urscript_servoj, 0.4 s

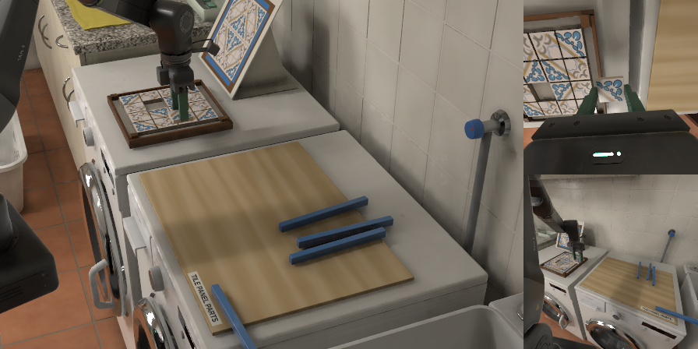R joints -21 47 75 0 58 36, 604 140 91, -1 -1 -100, -24 -97 1, 48. Torso joints 490. Base. Camera -176 -1273 928, 49 69 -54, 81 -59 -1
servoj([-0.3705, 0.8215, 1.3152, -0.0054, 1.0112, 0.6201])
rq_move(144)
set_torso([0.490])
set_base([0.000, 0.000, 0.0000])

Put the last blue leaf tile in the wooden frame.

servoj([-0.5103, 0.9045, 1.1509, 0.0023, 1.0872, 0.7647])
rq_move(167)
set_base([0.000, 0.000, 0.0001])
